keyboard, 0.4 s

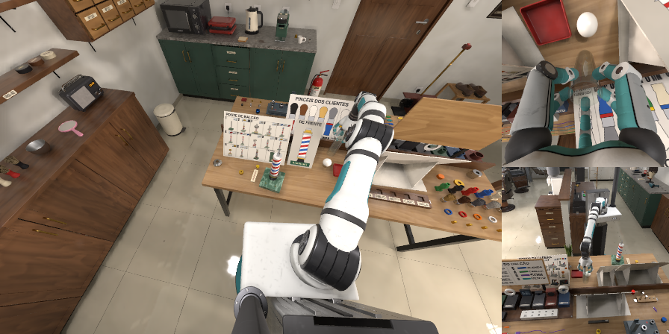R 535 741 688, 0 100 0, -18 0 98, 45, tips 0 -31 145, 30 -9 145, 18 25 145, -18 25 145, -29 -10 145. Base. Camera 937, 0 84 54, 100 0 0

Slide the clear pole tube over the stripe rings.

> a55 r64 s27 x15
